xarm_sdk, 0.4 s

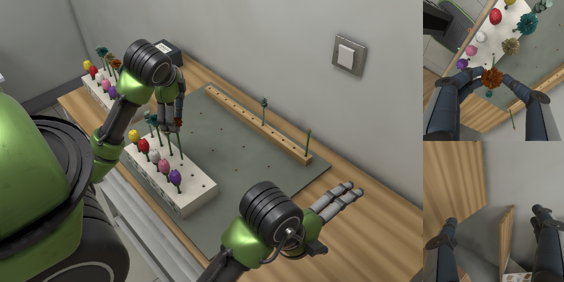R 521 -258 234, 88 -6 -47, 47 4 88, 126, tips 0 -75 146, 12 74 147, -12 74 147. L 455 199 236, 0 0 -100, 82 58 0, 29, tips 0 23 145, 12 -24 146, -12 -24 146. Base. Camera 103 -487 909, 39 59 -70, 78 -62 -8
right.set_servo_cartesian([521.4, -258.5, 233.7, 117.9, 4.0, 88.0])
right.set_gripper_position(850)
right.move_thumb(0.0, -74.9, 145.6)
right.move_index(11.5, 73.7, 146.7)
right.move_middle(-11.5, 73.7, 146.7)
left.set_servo_cartesian([455.1, 199.2, 235.9, -180.0, -0.1, 125.3])
left.set_gripper_position(196)
left.move_thumb(0.0, 22.6, 145.1)
left.move_index(11.5, -23.5, 145.8)
left.move_middle(-11.5, -23.7, 146.1)
base.move(0.0, 0.0, 0.0)

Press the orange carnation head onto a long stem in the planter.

right.set_servo_cartesian([521.3, -258.4, 233.8, 117.9, 4.0, 88.0])
right.move_index(11.5, 73.6, 146.8)
right.move_middle(-11.5, 73.6, 146.8)
left.set_servo_cartesian([449.5, 202.7, 204.8, -180.0, -0.1, 125.3])
left.set_gripper_position(95)
left.move_thumb(0.0, 8.8, 140.7)
left.move_index(11.5, -11.4, 142.3)
left.move_middle(-11.5, -12.1, 143.0)
